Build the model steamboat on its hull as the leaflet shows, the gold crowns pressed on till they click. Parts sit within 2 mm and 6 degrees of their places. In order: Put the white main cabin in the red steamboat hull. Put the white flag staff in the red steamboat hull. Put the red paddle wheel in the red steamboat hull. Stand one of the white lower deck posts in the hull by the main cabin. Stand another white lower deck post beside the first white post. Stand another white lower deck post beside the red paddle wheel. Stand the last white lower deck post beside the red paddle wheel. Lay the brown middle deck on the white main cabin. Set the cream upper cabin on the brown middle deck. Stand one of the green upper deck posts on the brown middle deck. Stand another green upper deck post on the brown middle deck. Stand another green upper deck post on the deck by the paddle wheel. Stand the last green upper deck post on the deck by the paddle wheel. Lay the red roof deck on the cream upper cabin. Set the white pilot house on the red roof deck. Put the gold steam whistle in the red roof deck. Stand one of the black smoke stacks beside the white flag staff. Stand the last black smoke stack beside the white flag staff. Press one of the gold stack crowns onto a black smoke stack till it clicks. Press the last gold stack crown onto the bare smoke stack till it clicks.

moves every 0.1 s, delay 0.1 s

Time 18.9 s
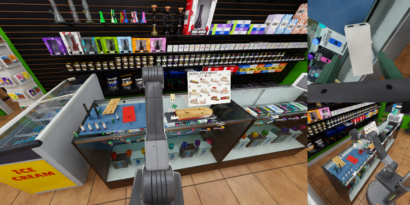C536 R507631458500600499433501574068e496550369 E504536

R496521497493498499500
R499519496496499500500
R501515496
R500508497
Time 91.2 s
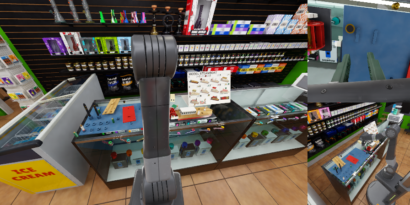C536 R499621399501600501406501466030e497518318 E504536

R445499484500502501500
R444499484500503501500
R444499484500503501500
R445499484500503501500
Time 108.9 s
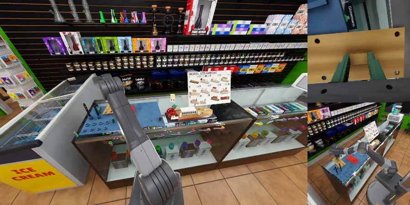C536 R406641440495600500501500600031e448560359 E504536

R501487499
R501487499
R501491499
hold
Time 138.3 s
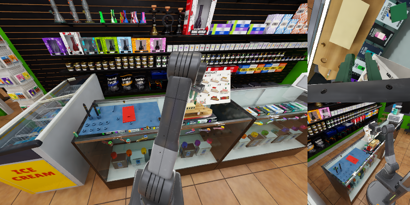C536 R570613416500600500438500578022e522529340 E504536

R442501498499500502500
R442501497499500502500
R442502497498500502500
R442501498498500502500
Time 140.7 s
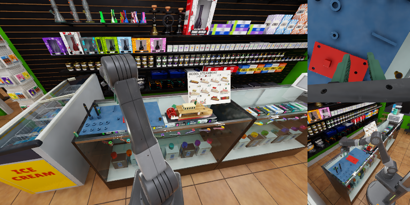C536 R424619413485598487438501578030e467533339 E504536

R445502498499500503500
R446504498498500503500
R450509498
R458513498499500502500
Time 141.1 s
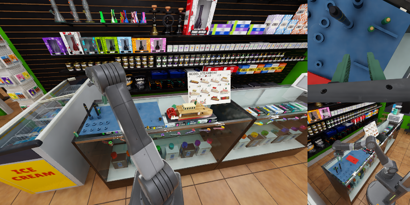C536 R400620413482597485438500578030e456541343 E504536

R472515498
R486515499
R495510499
R499503499500500501500
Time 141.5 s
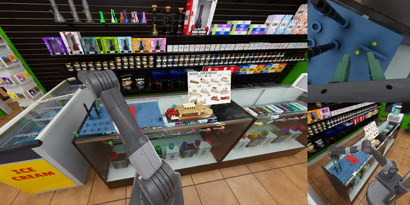C536 R387627413481597484438501578030e448548346 E504536

hold
hold
hold
hold
R503498498
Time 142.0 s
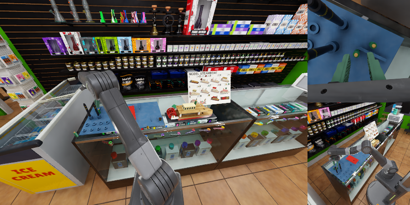C536 R386628413480597484438500578030e447549346 E504536

hold
hold
hold
R502508496
R502518494500499500500
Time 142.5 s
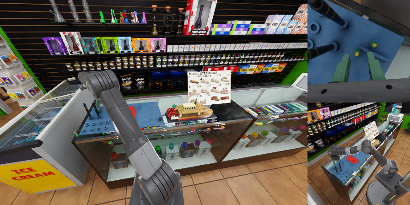C536 R387627412480597484438500578030e448548346 E504536

R501524495
R501524498
R501520499
R502514499
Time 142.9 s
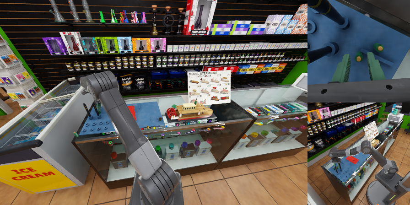C536 R387637411480597484437500578030e447550346 E504536

R501507499
hold
hold
R501498499500500500476
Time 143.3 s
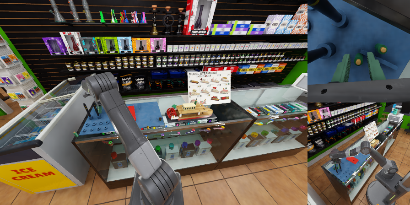C536 R387641411480597484437500578030e446551347 E504536

hold
hold
hold
hold
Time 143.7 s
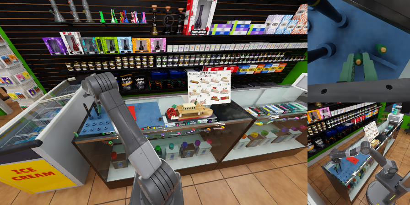C536 R387641411480597483437500578013e446551347 E504536

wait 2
R501495498
R501490498
R501487499
R501487500
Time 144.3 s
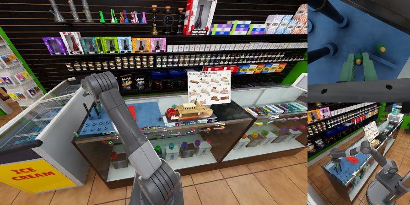C536 R387638411480597483437500578013e446550347 E504536

R501492499
hold
hold
R501499499
R502497499
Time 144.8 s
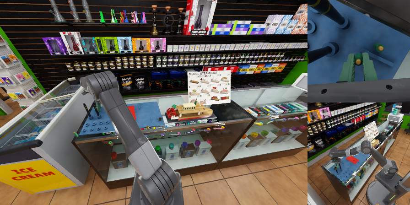C536 R387636411480597483437500578013e447549346 E504536

R508489499
R516480498
R530477497
R543480496
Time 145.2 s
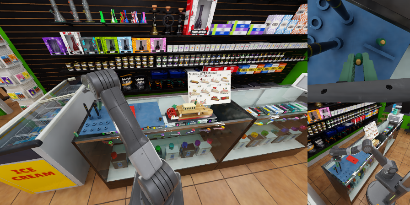C536 R391631411480597484437500578013e449547345 E504536

R552484496
R556488495
R557491495
R557492495
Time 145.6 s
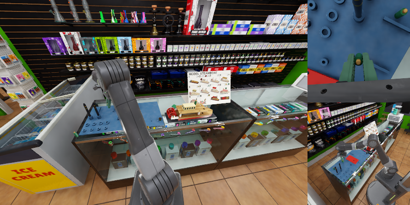C536 R413625409480597484437500578013e462536341 E504536

R557492496
R557492496
R557491495
R557491495
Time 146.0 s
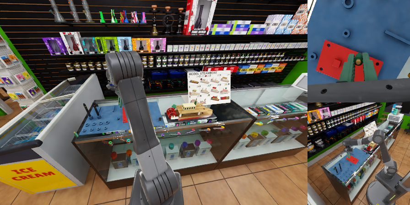C536 R437622408480597484437500578013e474529336 E504536

R557492495
R557492495
R557492495
R557492495
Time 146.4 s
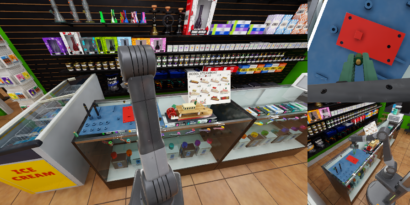C536 R461619406480597484437500578013e485524332 E504536

R557492496
R557492496
R556492495
R556492495
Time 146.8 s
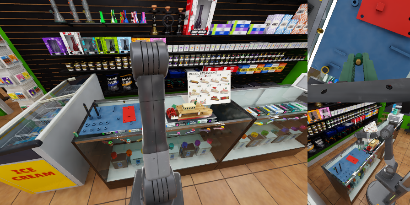C536 R485615404480597484437500578013e494522329 E504536

R556492495
R556492496
R556492496
R557492496
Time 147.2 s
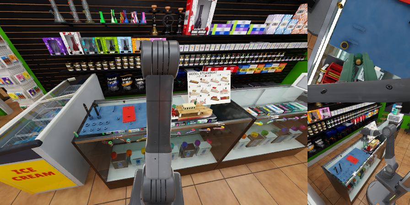C536 R509612403480597484437500578013e501521328 E504536

R556492495
R556493495
R556493496
R556493496
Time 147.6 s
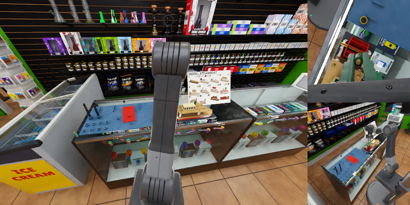C536 R533609401480597484437500578013e509522329 E504536

R556492496
R556493495
R556495495
R554498495500501500500
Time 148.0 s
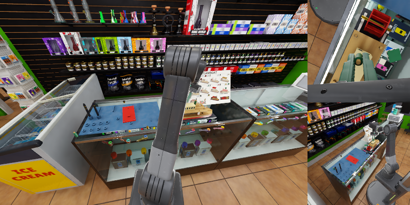C536 R557606399480597484437500578013e519525333 E504536

R550503495
R545508496
R534515497
R522520497
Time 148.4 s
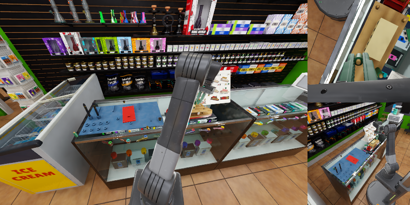C536 R578609398479596484438500578013e530530338 E504536

R511520498
R503517499
R499511499
hold
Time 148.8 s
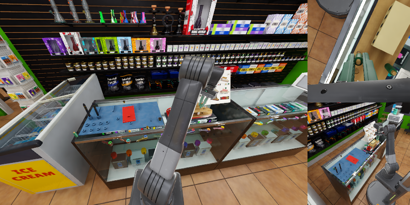C536 R583617397479596483438500578013e534534341 E504536

R499499499
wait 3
R498499500
R497499500
hold
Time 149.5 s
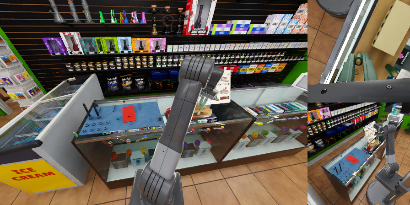C536 R583617398480597484438500578013e535534341 E504536

R498499499
hold
hold
R499504498
R498508497501500499500
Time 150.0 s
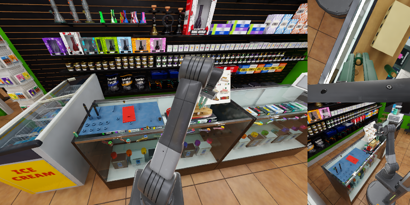C536 R582618398480597484438500578013e534534341 E504536

R498508497
R499505498
R499506499
R499508499
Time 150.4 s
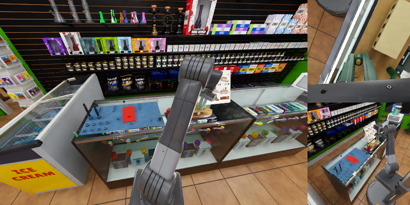C536 R582621397480597484438500578013e534534341 E504536

hold
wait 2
R499500499500500500514
R499500499500500500509
hold
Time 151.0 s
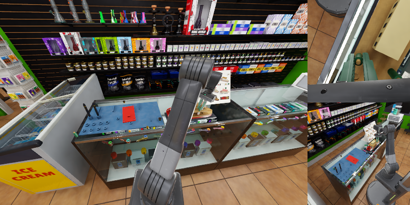C536 R582623397480597484438500578013e535534342 E504536

hold
hold
hold
hold
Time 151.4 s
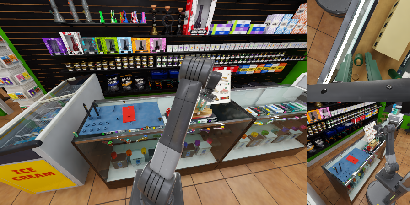C536 R582623397480597484438500578022e535534342 E504536

hold
R499488499
R498478499
R495475498
R489480498
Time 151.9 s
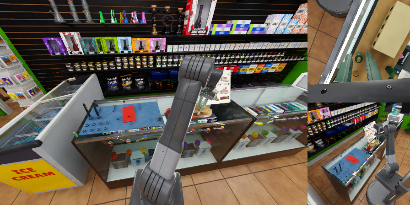C536 R582617397480597484438500578022e534533341 E504536

R477487495500498499500
R464493492501497499508
R453498489501497499500
R447501488501497499500
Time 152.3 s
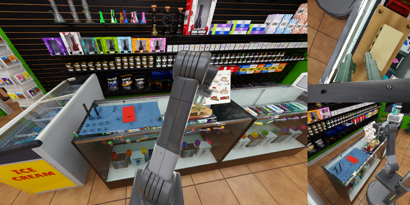C536 R571613395482597485436500577022e528528336 E504536

R444502488501496499500
R443502488501496499500
R444502488501496499500
R444502488502496499500
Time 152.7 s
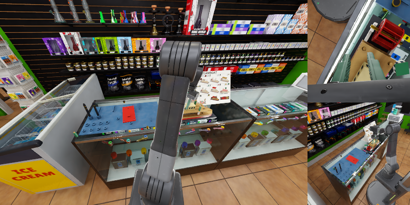C536 R547614390485598485431500573030e515521326 E504536

R444502488502496499500
R444502488501496499500
R445502488501496499500
R445502488502496499500
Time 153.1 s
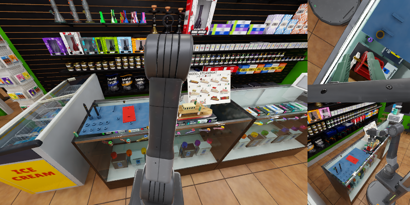C536 R524615386488598486427501569030e506517316 E504536

R445502488502496499500
R445502489501496499500
R445502489501496500500
R444502489502496500500
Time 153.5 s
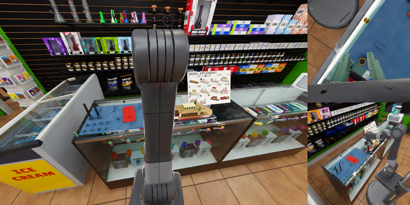C536 R500616381491599488423501564030e499515308 E504536

R444503488502496499500
R445503489501496499500
R445502490501496500500
R445502490502496500500
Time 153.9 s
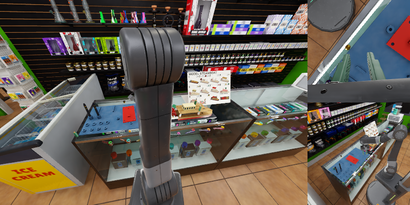C536 R477618377494599489419501559030e496514303 E504536

R444502489502496500500
R444502489501496500500
R444502490501497500500
R445503490501497500500
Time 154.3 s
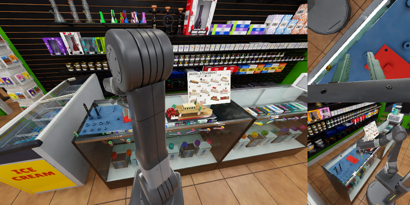C536 R453619372496600491416501554030e490515303 E504536

R445503489502496500500
R444503490502496500500
R444502490502496500500
R444502490501496500500
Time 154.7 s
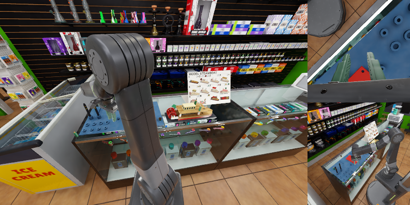C536 R429620368497600494413501550030e482517306 E504536

R445502490501496500500
R445503490502496500500
R445503490502496500500
R445502490502496500500
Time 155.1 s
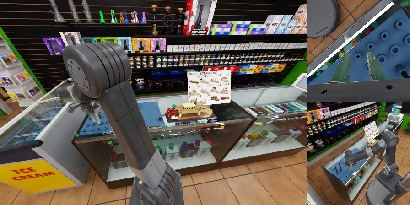C536 R406621363499600496410501544030e469520309 E504536

R445503490501496500500
R446505489501496500500
R451510490502496500500
R459514492502497500500
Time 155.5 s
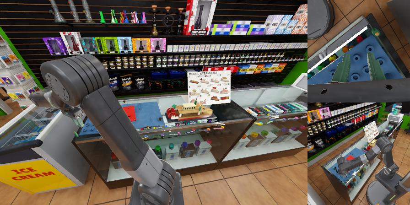C536 R382623359500600498408501539030e454527310 E504536

R473517495501498500500
R486516497
R495510499500499501500
hold
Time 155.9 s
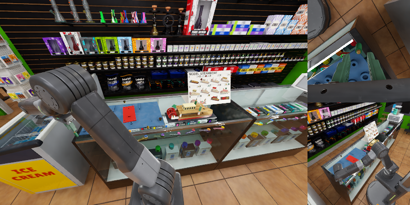C536 R372630357501600500407501537030e443534311 E504536

hold
hold
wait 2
R503499499
hold
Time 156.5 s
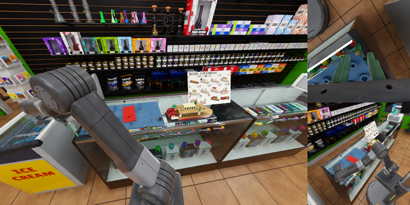C536 R372631357500600500407500536030e443534311 E504536

hold
hold
R502508501
R502517502
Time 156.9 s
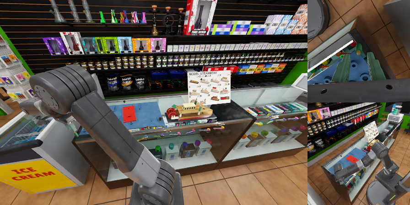C536 R372631357500600500407500536030e443534311 E504536

R502523502
R501522500
R501518499
R501513499
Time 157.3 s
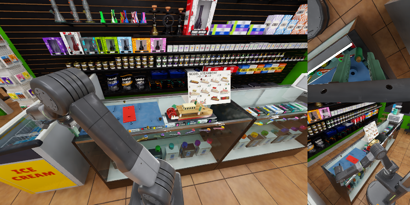C536 R372640357501600500407501536030e440536313 E504536

R501507500
R501502500
hold
R501499500501500500476
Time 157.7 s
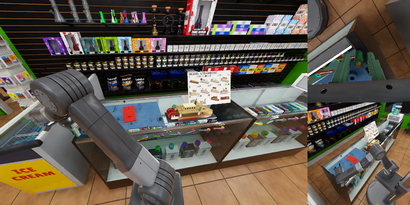C536 R372643357500600500407501536030e439537313 E504536

hold
hold
hold
hold
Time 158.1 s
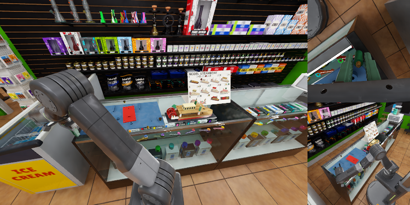C536 R372643357501600500407500536014e439537313 E504536

hold
R501498499
R501495499
R501491500
R501488500
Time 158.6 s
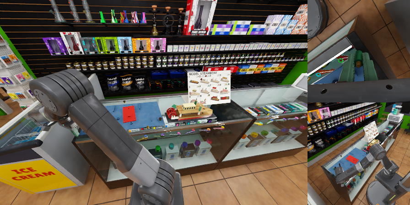C536 R372642357501600500407500536013e439537313 E504536

R501487500
hold
R501497500
hold
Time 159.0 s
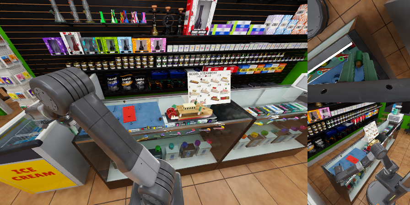C536 R372638357500600500407500536013e441536312 E504536

hold
R508489501
R516480504
R531478509
R543482513
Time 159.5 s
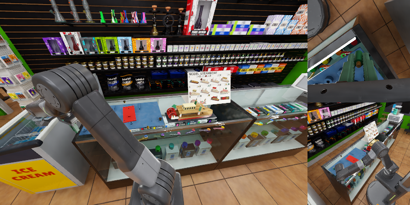C536 R377633359500600501407500536013e444533312 E504536

R551487516
R554491517
R554493517
R555493517
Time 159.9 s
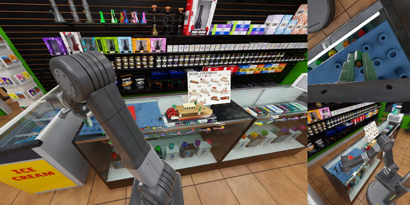C536 R398628366500600500407500536013e458526312 E504536

R555494516
R555494516
R555494517
R555494517
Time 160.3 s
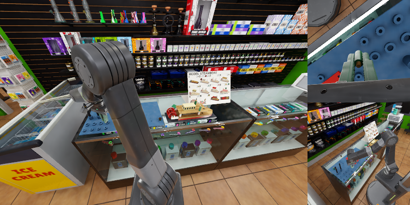C536 R421625373500600500407500536013e471520311 E504536

R555494517
R555494517
R556494517
R556494517
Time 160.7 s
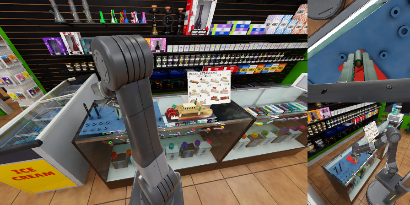C536 R444623380500600500407500536013e481517310 E504536

R555494517
R555494517
R555494517
R555494517
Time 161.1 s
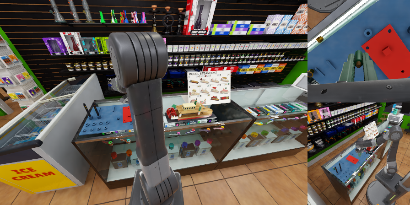C536 R468621387500600500407500536013e489516310 E504536

R555494517
R555494518
R555494518501500499500
R555494518
